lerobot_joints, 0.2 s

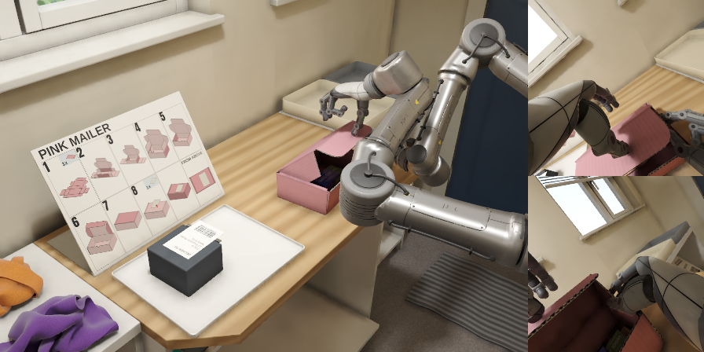R joints 114 36 -120 118 -154 101 32, 684 -125 906, 93 31 -19, 35 -92 20, 0, tips 17 43 135, 26 61 136, 6 57 134, -11 46 61. L joints 88 31 -57 103 47 -96 75, 693 -46 994, 20 -2 -98, -97 10 -20, 71, tips 11 -7 134, 25 -95 135, 7 -95 135, -11 -44 71. Torso joints 507. Base. Camera 169 1100 1591, 48 -71 -52, -83 -56 0
{"right_j1.pos": 114.4, "right_j2.pos": 35.9, "right_j3.pos": -119.8, "right_j4.pos": 117.9, "right_j5.pos": -153.7, "right_j6.pos": 100.9, "right_j7.pos": 31.6, "right_grip.pos": 0, "right_thumb_x.pos": 17.2, "right_thumb_y.pos": 42.6, "right_thumb_z.pos": 134.8, "right_index_x.pos": 25.8, "right_index_y.pos": 60.6, "right_index_z.pos": 135.8, "right_middle_x.pos": 6.3, "right_middle_y.pos": 56.8, "right_middle_z.pos": 134.2, "right_ring_x.pos": -10.7, "right_ring_y.pos": 46.5, "right_ring_z.pos": 60.7, "left_j1.pos": 88.3, "left_j2.pos": 30.5, "left_j3.pos": -57.2, "left_j4.pos": 102.6, "left_j5.pos": 46.7, "left_j6.pos": -95.7, "left_j7.pos": 75.4, "left_grip.pos": 69, "left_thumb_x.pos": 11.5, "left_thumb_y.pos": -7.3, "left_thumb_z.pos": 133.9, "left_index_x.pos": 25.3, "left_index_y.pos": -94.9, "left_index_z.pos": 135.1, "left_middle_x.pos": 6.6, "left_middle_y.pos": -94.9, "left_middle_z.pos": 135.2, "left_ring_x.pos": -10.6, "left_ring_y.pos": -43.7, "left_ring_z.pos": 70.9, "t1.pos": 507.5, "forward.pos": 0.0, "left.pos": 0.0, "turn_left.pos": 0.0}

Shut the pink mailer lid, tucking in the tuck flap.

{"right_j1.pos": 114.4, "right_j2.pos": 35.9, "right_j3.pos": -119.9, "right_j4.pos": 118.0, "right_j5.pos": -153.9, "right_j6.pos": 100.9, "right_j7.pos": 31.6, "right_grip.pos": 0, "right_thumb_x.pos": 17.2, "right_thumb_y.pos": 50.9, "right_thumb_z.pos": 132.6, "right_index_x.pos": 23.8, "right_index_y.pos": 51.4, "right_index_z.pos": 132.4, "right_middle_x.pos": 6.3, "right_middle_y.pos": 55.8, "right_middle_z.pos": 133.7, "right_ring_x.pos": -10.7, "right_ring_y.pos": 46.5, "right_ring_z.pos": 60.7, "left_j1.pos": 87.6, "left_j2.pos": 30.5, "left_j3.pos": -57.5, "left_j4.pos": 103.1, "left_j5.pos": 46.1, "left_j6.pos": -95.5, "left_j7.pos": 75.8, "left_grip.pos": 69, "left_thumb_x.pos": 11.7, "left_thumb_y.pos": -7.0, "left_thumb_z.pos": 134.0, "left_index_x.pos": 25.3, "left_index_y.pos": -95.1, "left_index_z.pos": 135.1, "left_middle_x.pos": 6.5, "left_middle_y.pos": -95.0, "left_middle_z.pos": 135.2, "left_ring_x.pos": -10.4, "left_ring_y.pos": -43.3, "left_ring_z.pos": 70.6, "t1.pos": 507.4, "forward.pos": 0.0, "left.pos": 0.0, "turn_left.pos": 0.0}
